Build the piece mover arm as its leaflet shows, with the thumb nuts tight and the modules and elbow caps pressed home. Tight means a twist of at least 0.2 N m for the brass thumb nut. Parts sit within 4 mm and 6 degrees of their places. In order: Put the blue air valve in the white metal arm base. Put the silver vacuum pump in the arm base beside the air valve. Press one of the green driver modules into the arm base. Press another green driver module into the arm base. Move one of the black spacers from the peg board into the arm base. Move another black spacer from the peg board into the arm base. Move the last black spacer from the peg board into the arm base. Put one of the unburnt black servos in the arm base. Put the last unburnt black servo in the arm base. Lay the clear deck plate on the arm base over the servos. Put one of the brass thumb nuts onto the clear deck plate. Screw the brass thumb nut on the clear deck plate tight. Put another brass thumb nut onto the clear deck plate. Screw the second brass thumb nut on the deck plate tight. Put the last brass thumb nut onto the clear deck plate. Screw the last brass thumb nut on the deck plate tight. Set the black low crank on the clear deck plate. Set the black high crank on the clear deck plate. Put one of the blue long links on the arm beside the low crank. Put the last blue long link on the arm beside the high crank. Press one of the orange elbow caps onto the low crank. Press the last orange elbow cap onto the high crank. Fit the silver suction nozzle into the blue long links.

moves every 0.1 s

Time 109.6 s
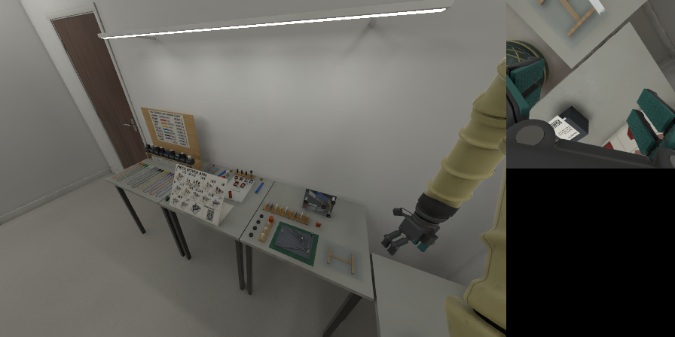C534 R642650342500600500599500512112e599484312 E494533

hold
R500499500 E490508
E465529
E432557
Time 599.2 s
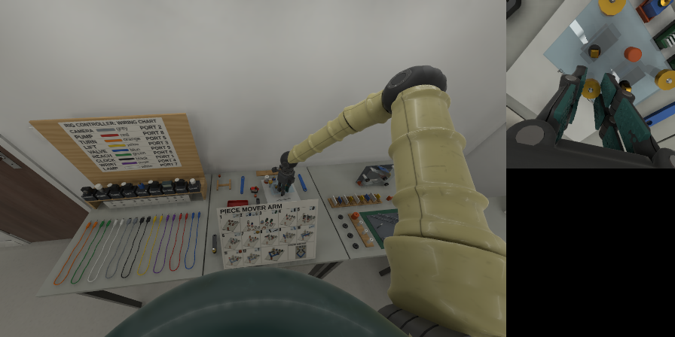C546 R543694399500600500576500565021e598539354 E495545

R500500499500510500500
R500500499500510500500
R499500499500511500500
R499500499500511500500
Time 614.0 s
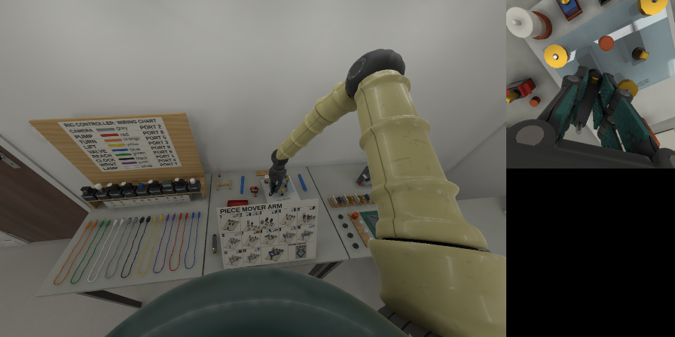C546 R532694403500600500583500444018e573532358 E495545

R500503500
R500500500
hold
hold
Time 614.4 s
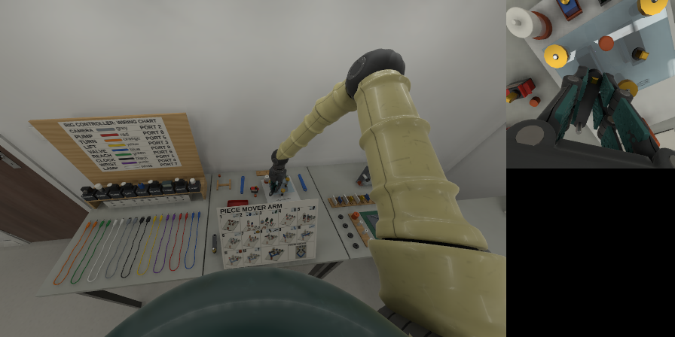C546 R532694403500600500583500444018e572532358 E495545

hold
hold
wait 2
R500502499
R500503499
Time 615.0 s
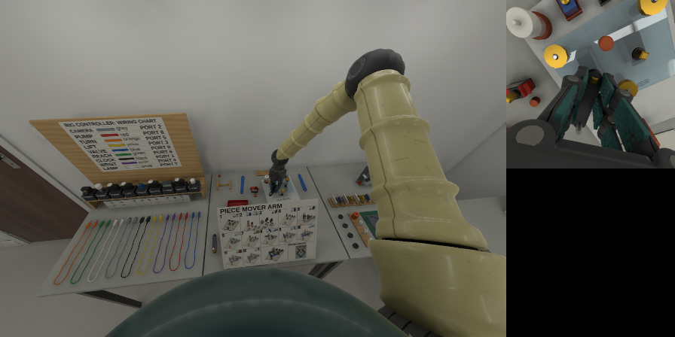C546 R532694403499600500583500444018e572532358 E495545

R499504500
hold
hold
R500504499
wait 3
R500503500
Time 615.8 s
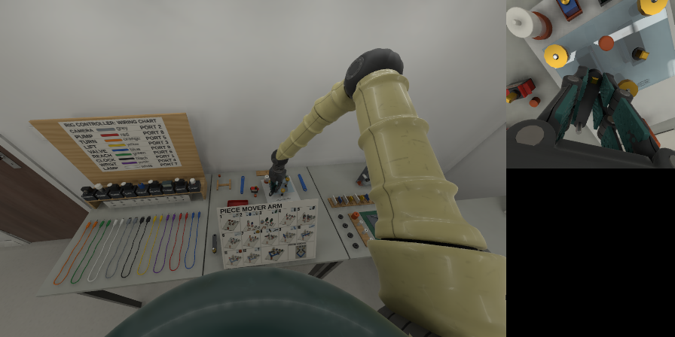C546 R532694403500600500583500444018e571532358 E495545

R500502500500500500514
R500502500500500500510
hold
hold
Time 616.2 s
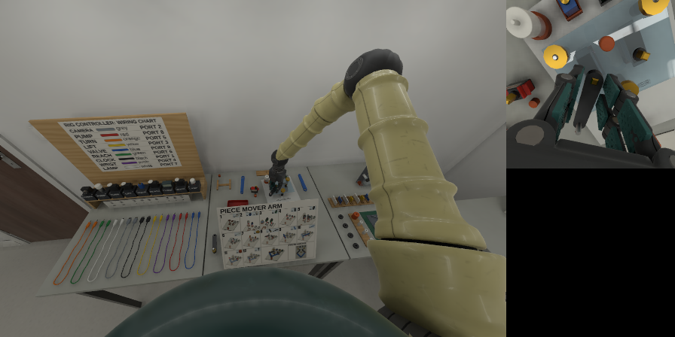C546 R532695403500600500583500444028e571532358 E495545

hold
hold
R499497500
R498489499
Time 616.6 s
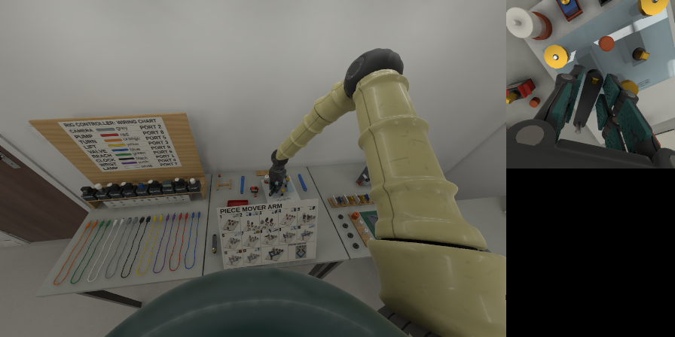C546 R532694403500600500583500444028e572532358 E495545

R496480498
R485475493
R472476487e485479493
R462485482
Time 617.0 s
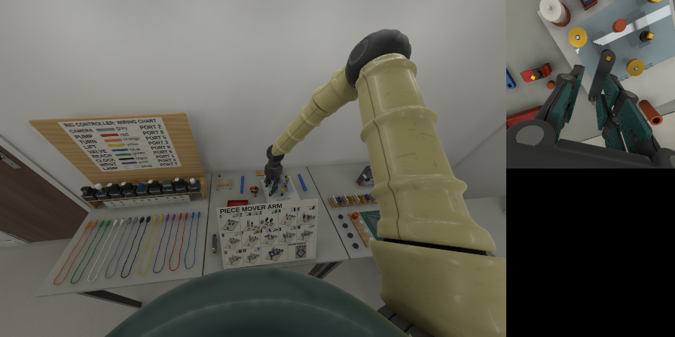C546 R523684399500600500583501444028e568523355 E495545

R457494480499499500500
R457499480499495499500
R458500480500491498500e462496499
R456500478500488498500
